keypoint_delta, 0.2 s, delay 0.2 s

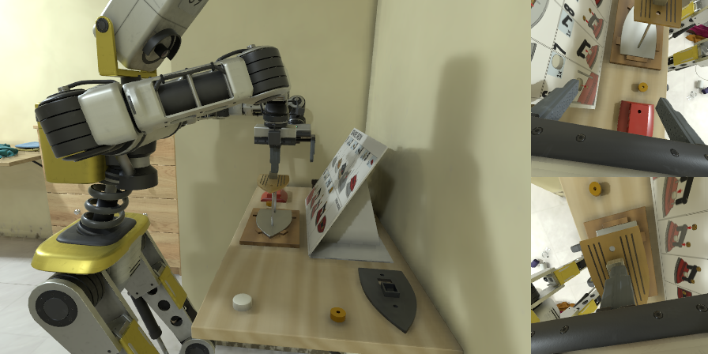R 30 199 892, 1 100 10, 99 0 -11, 0. L 100 204 1085, -7 81 -58, -99 4 17, 110. Base. Camera 363, 0 24 97, 100 -2 0

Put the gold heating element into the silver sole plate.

R501505500495500500504500499 L469525484490451446501455455 B500500500
